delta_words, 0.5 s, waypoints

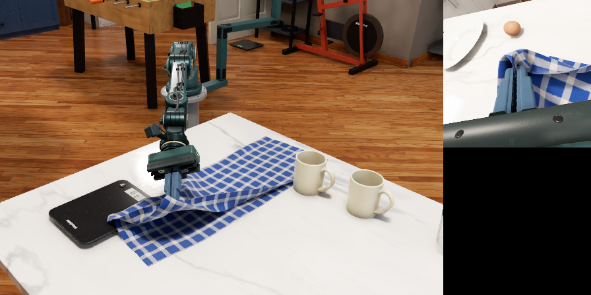R -92 598 863, 3 41 -91, -94 32 11, 3. Camera 1613, 1 48 88, 100 -2 0

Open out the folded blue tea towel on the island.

R left 9 up 13 away 29 tipaway 6 ccw 2 tipleft 3 close 3
